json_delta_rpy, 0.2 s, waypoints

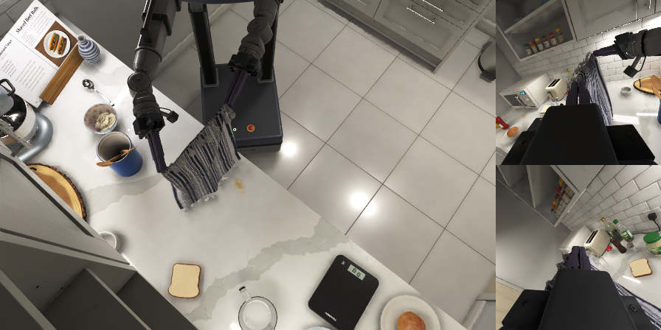R 831 -244 474, 97 21 -7, 8 -61 -79, 2. L 659 -59 475, 89 -45 -7, -45 -86 -22, 2. Camera 1161 -50 1343, -34 3 -94, 9 100 0

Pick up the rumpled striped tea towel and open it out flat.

{"right": {"position": {"x": 1.2, "y": -1.1, "z": 19.0}, "rotation": {"roll": -0.2, "pitch": 0.8, "yaw": -0.1}, "grip": 0.00}, "left": {"position": {"x": 0.1, "y": -0.5, "z": 18.9}, "rotation": {"roll": 0.4, "pitch": 0.7, "yaw": 0.0}, "grip": 0.00}}
